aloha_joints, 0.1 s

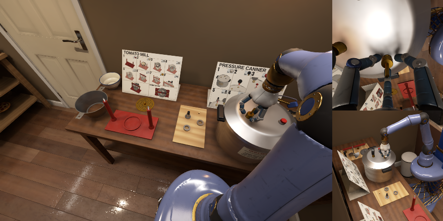R joints 17 11 1 102 0 68 -145, 455 -111 257, -1 0 -100, -63 78 1, 35, tips 0 -26 147, 22 13 147, -22 13 146. Torso joints 475. Base. Camera 14 168 734, 62 14 -78, 22 -98 0
[0.294, 0.189, 0.020, 1.775, -0.002, 1.185, -2.528, 0.25, 0.000, -0.026, 0.147, 0.022, 0.013, 0.147, -0.022, 0.013, 0.146, 0.475, 0.000, 0.000, 0.000]

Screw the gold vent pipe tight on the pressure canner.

[0.326, 0.190, 0.058, 1.775, -0.013, 1.185, -2.876, 0.25, 0.000, -0.026, 0.147, 0.023, 0.013, 0.147, -0.022, 0.013, 0.146, 0.475, 0.000, 0.000, 0.000]
